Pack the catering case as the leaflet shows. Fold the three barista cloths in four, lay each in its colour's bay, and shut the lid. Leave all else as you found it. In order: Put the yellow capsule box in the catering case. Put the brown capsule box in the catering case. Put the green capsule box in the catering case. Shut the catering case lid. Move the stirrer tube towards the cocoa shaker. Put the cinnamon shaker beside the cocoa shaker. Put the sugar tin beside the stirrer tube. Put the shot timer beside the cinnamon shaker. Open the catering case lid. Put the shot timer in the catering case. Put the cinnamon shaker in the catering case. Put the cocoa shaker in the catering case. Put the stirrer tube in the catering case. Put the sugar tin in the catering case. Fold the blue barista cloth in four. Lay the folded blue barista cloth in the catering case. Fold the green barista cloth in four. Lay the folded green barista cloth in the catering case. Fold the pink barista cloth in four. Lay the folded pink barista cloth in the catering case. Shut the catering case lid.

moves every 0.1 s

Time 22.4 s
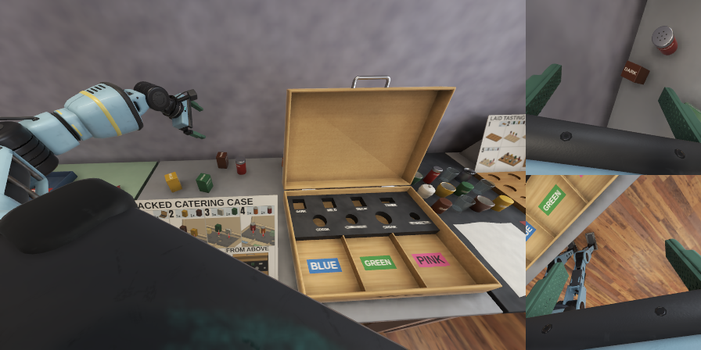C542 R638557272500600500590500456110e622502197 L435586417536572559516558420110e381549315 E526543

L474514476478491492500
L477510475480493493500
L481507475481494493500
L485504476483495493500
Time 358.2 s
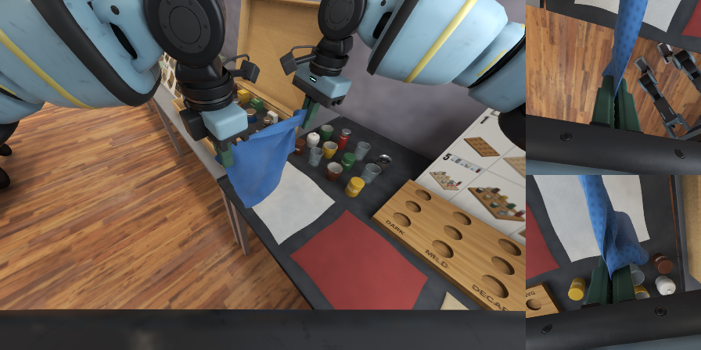C548 R524565348487599504445490583002e586525296 L479563313500600505562504422002e405525295 E500549

R479503522506498502500 L483500522501500501500e491494495
R479504522505498503500 L482502522501500502500
R479504521505497503500 L481502521501500502500
R479503521505497502500 L481500521502499502500
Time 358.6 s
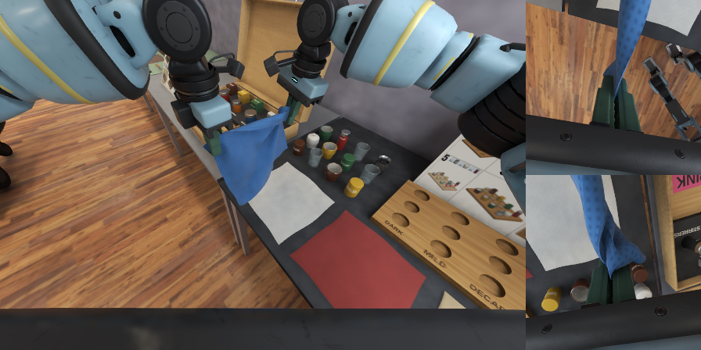C548 R514568359483598511443481580002e577527299 L471565324497600506562506422002e401526294 E500549

R479502521505498502500 L481499521
R479502520505498502500 L482500521501500502500
R480502520505498502500 L482500521501500502500
R481502519505498502500 L483500520501500502500
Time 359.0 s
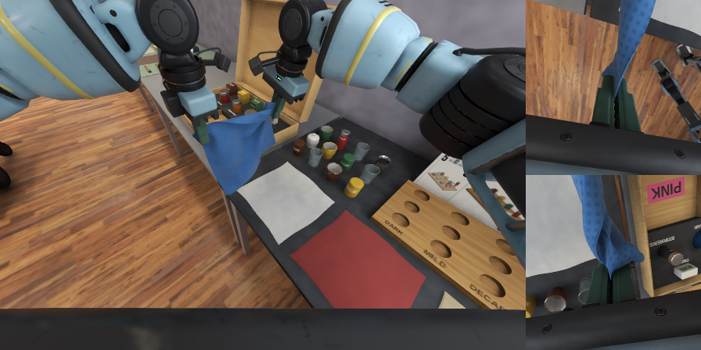C548 R505569368480596517441474576002e565529301 L462565333495600507562509422002e399526293 E500549

R488501512504499502500 L490500512
R496500504502500501500 L497500504
hold
hold
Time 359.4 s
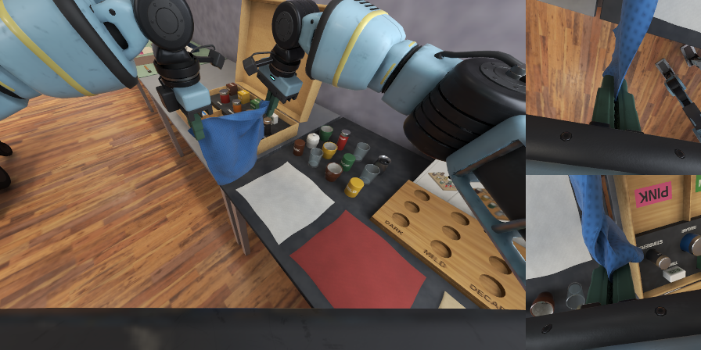C548 R502570371478595520441471575002e561530301 L460565337494600508562510422002e399527293 E500549

hold
hold
hold
hold
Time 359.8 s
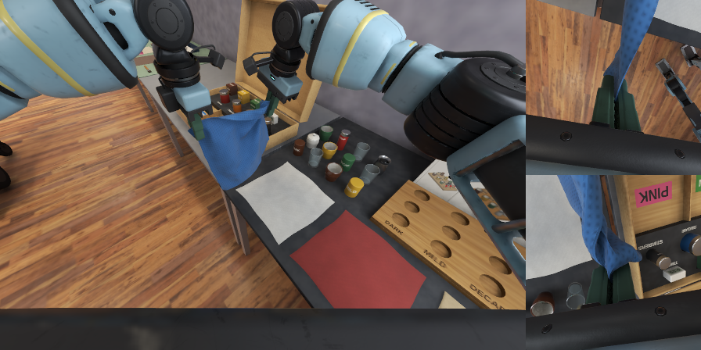C548 R502570371478595520441471575002e562530301 L460565337494600508562510422002e399527293 E500549

hold
hold
hold
hold
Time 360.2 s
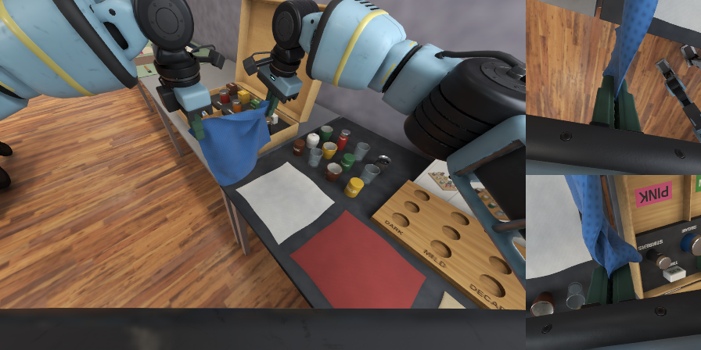C548 R502570371478595520441471575002e561530301 L460565336494600508562510422002e399527293 E500549

hold
hold
hold
hold
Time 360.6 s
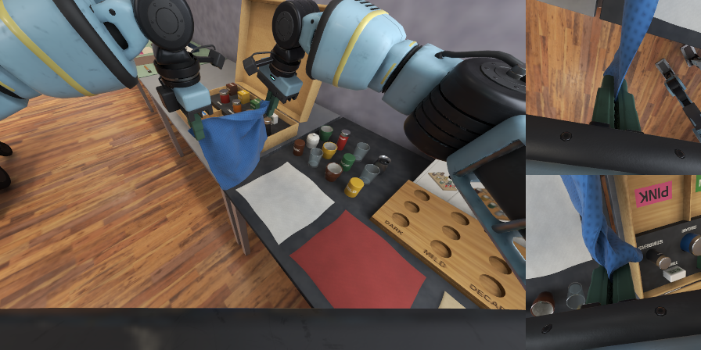C548 R502570371478595520441471575002e561530301 L460565336494600508562510422002e399527293 E500549

hold
hold
hold
hold
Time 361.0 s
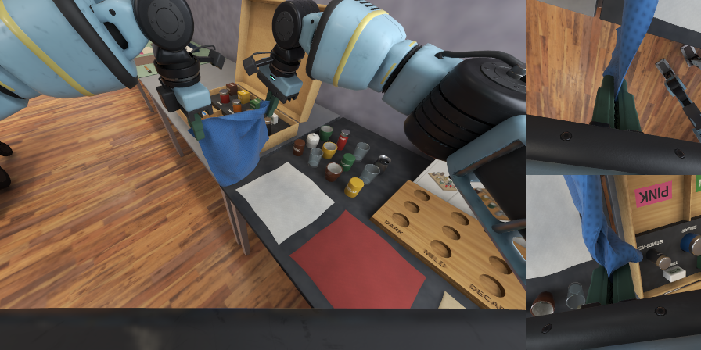C548 R502570371478595520441471575002e561530301 L460565336494600508562510422002e399527293 E500549

hold
hold
hold
hold
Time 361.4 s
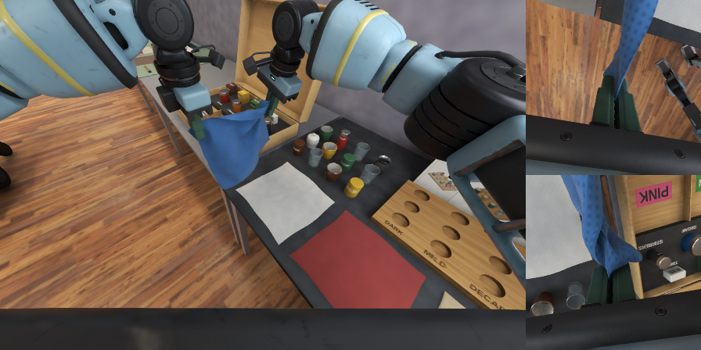C548 R502570371478595520441471575002e561530301 L460565336494600508562510422002e399527293 E500549

hold
hold
hold
hold
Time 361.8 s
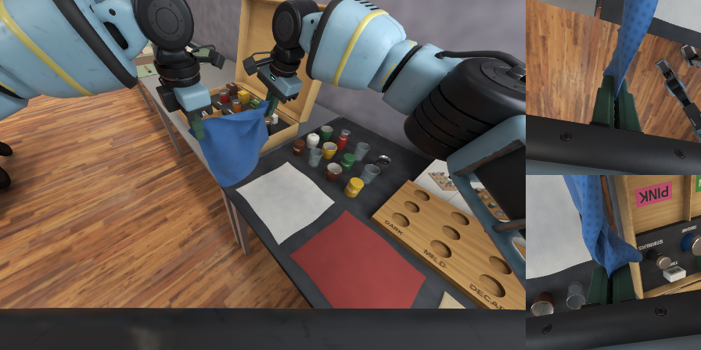C548 R502570371478595520441471575002e561530301 L460565336494600508562510422002e399527293 E500549

hold
hold
hold
hold
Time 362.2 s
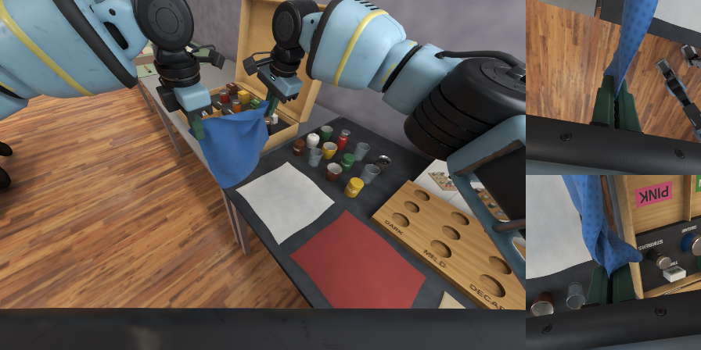C548 R502570371478595520441471575002e561530301 L460565336494600508562510422002e399527293 E500549

hold
hold
hold
hold
R501509498 L503510498
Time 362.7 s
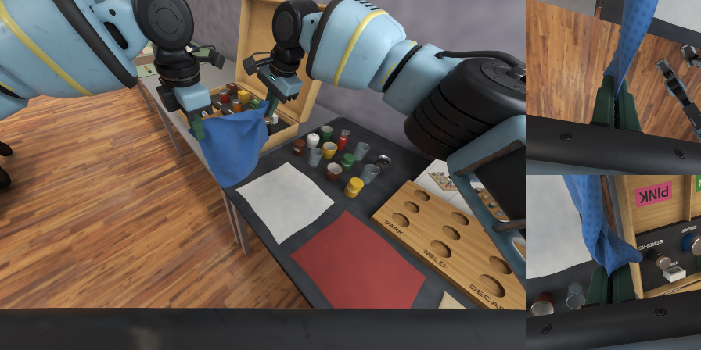C548 R502570371478595520441471575002e561530301 L460565336494600508562510422002e399527293 E500549

R503518495 L506520496
R505523493 L507525495e499507501
R506521492500499501500 L507523494501500500500e499507501
R507519491499499500500 L507520492
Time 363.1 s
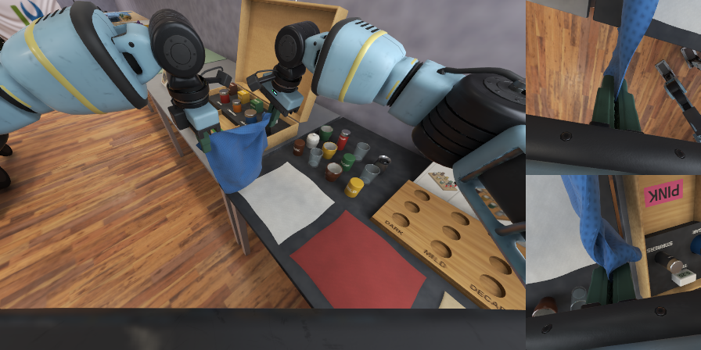C548 R503578368478595520440470574002e568534301 L463574334494599508562511422002e399530293 E500549

R508518490498500499500 L509518490500500501500
R509516488498500499500 L510516488
R512517486497500498500e516504498 L511517486500500501500
R513517485497500498500e516503498 L512516485
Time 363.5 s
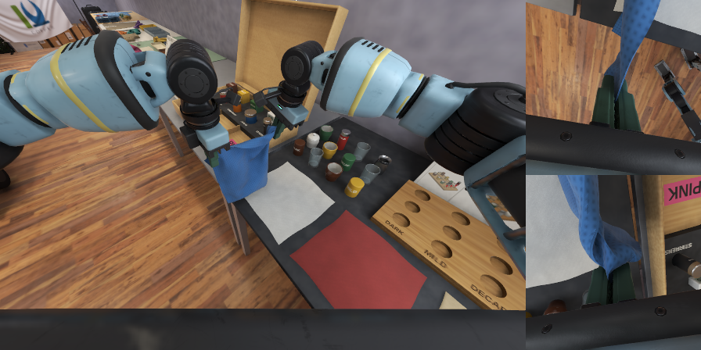C548 R507584364479596518440473575002e575537301 L466581330493599509562511422002e400534295 E500549

R512515485497500498500 L512515485500499501500
R512515485497500498500 L511515485500499502500
R512515485497500498500 L510516485
R512514484497500498500 L511515485500500501500
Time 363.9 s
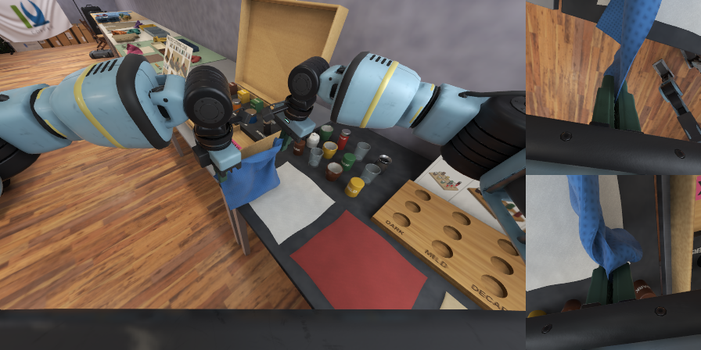C548 R513592356482598513439479577002e581539299 L472588322490599509562513423002e403536296 E500549

R512514484497500498500 L512515485e509502504
R513515485497500498500 L512516485500500501500e510503504
R513515486497499498500 L511515485500500502500
R512513486498500498500 L512515486
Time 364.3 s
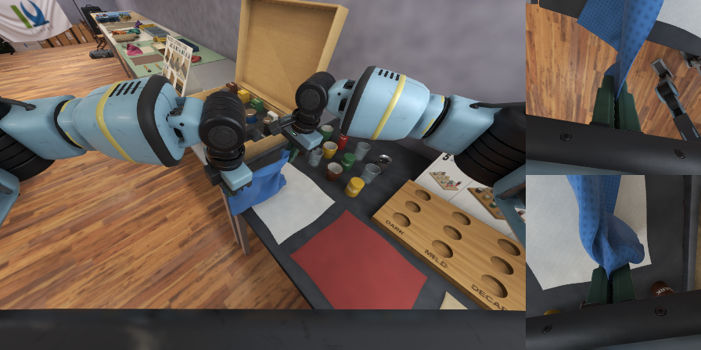C548 R518598350485598509438484577002e588542298 L477595316488599509562514423002e407538298 E500549

R512516485497500497500 L512516485500500501500
R512514485497500497500 L512514485501500501500
R512515485497500498500 L511515485
R512516485497500498500e511503496 L511515485501500501500
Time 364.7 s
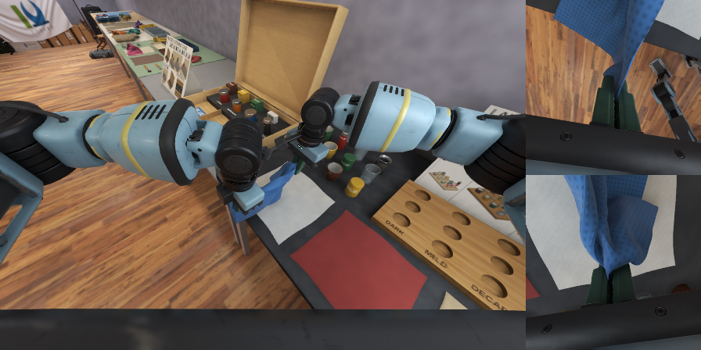C548 R524605343489599505438489578002e593544296 L482602309487599509562515423002e412542300 E500549

R512516485497500498500e509502496 L511514487502500502500
R511514485497500497500 L512515486502500502500
R511513486497500497500 L512514486502500502500
R512516485496500497500 L511516485502500502500
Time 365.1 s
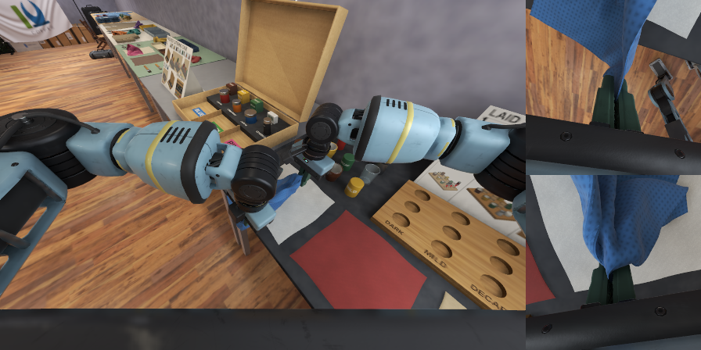C548 R529612337493600501438495578002e596546294 L487609303484598512561519423002e420545302 E500549

R512514485497500498500 L512516486502500501500
R512515485497500498500 L512516486502500501500
R512516486497500498500 L512516486503500502500
R511516485496500497500 L511516486503500502500
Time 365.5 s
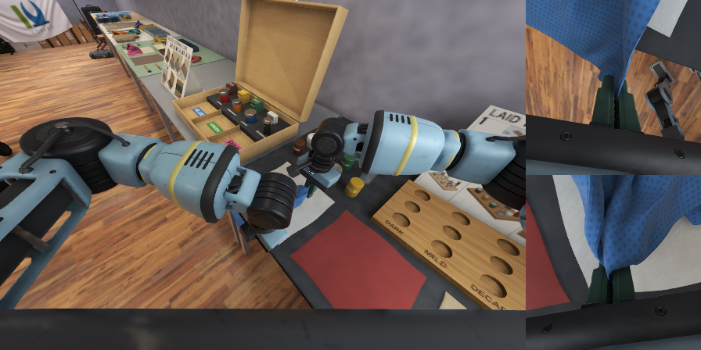C548 R533617331495600497438500578002e600549292 L492615297482597515561523424002e428549302 E500549

R512515485497500497500 L511515486502500502500
R512514485497499498500 L511515486502500502500e521507500
R512515486497500498500 L511516486502500502500e521507499
R513515486497500497500 L511515486502500501500
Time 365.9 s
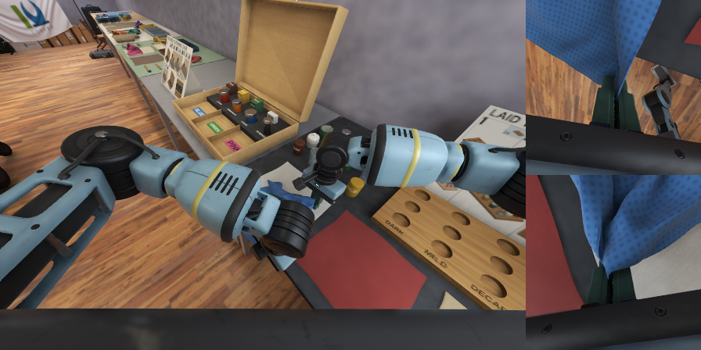C548 R539624324499600492437506578002e604552290 L497622291479596518560527425002e437553302 E500549

R512514487497500497500 L509513487502500501500
R507509492 L505508492
hold
L500500500
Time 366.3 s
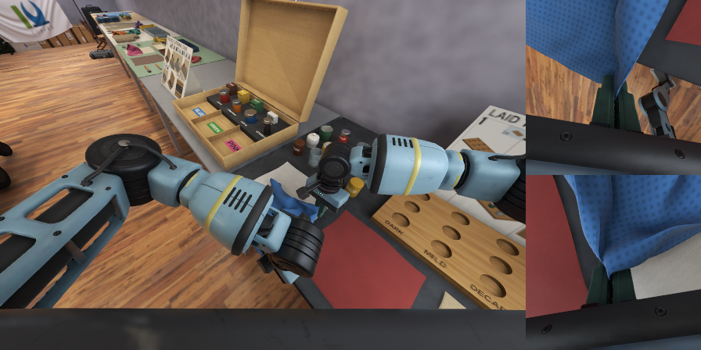C548 R542629320502599489438510578002e605553289 L500626287478595521560530426002e441556302 E500549

R500500500
hold
hold
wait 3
R501500500500500500522
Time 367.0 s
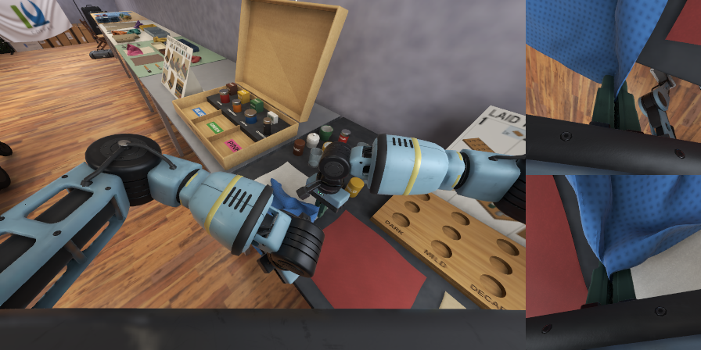C548 R543629320502599489438510578002e605553289 L500626287478595520560530425002e441556302 E500549

hold
R500500500
hold
hold
hold
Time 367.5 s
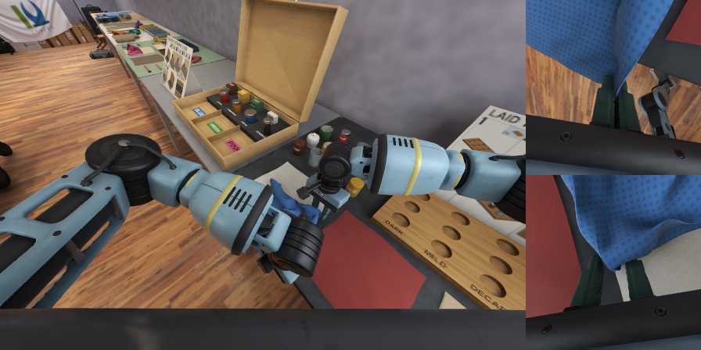C548 R543629320502599489438510578024e606553288 L500626287478595520560530425002e441556302 E500549

R503492499500500500504
R506483498500500500509
R506480498e507487497
R504481496501500500500
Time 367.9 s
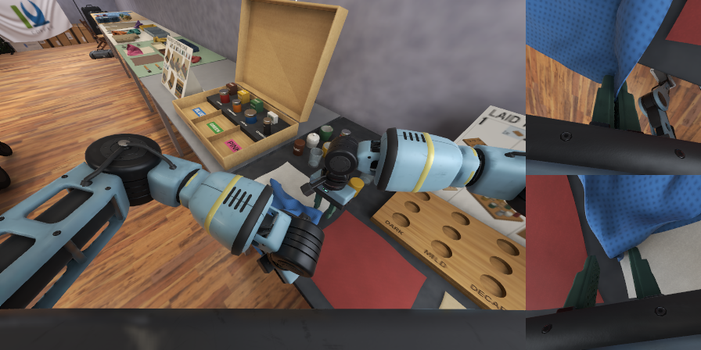C548 R545623319502599489438510578033e608550287 L500626287478595520560530425002e441556302 E500549

R502482495505500499500
R501482494509499497505
R501482493510499496500
R500484493510500496500
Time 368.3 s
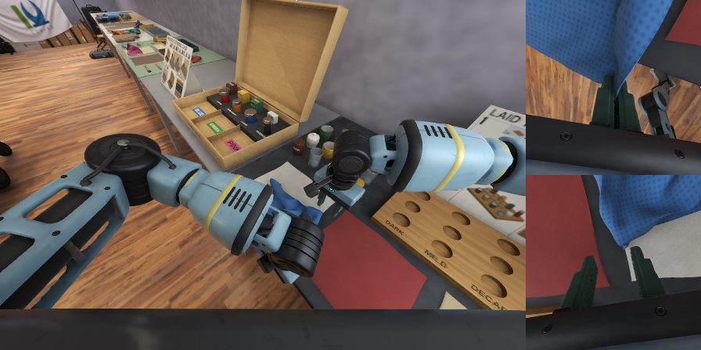C548 R545615317506600501437503578038e611545285 L500626287478595520560530425002e441556302 E500549

R500490495506500498500
hold
R500500500500500500500
hold
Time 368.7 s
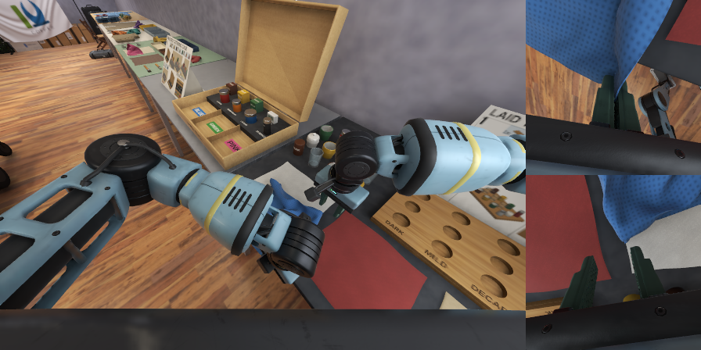C548 R545612315508600506438500578038e612543284 L500626287478595520560530425002e441556302 E500549

R500501500500499500504
R502502501499493500500
R503504501499486500500
R503505501499484501500
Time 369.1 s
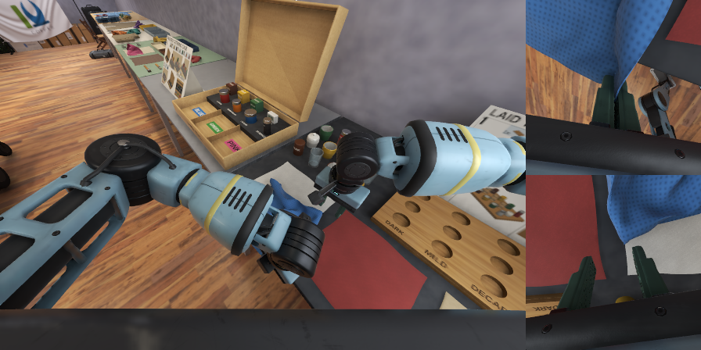C548 R546614316507600506427500569042e612544284 L500626287478595520560530425002e441556302 E500549

R503505501498483501500
R504505501498483500500e503498498
R504505501499484500500
R503504502499484501500
